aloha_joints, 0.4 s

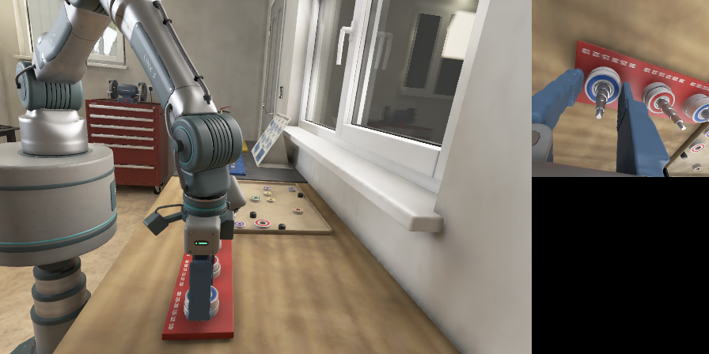R joints 70 55 79 5 49 -51, 262 -593 841, 4 9 -100, 39 92 10, 56. Torso joints 200. Base. Camera 116 -991 1156, 51 81 -27, 86 -51 9
[1.226, 0.962, 1.387, 0.091, 0.862, -0.886, 0.62, 0.200, 0.000, 0.000, 0.000]

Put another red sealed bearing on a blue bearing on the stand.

[1.221, 0.865, 1.396, 0.085, 0.949, -0.873, 0.62, 0.200, 0.000, 0.000, 0.000]
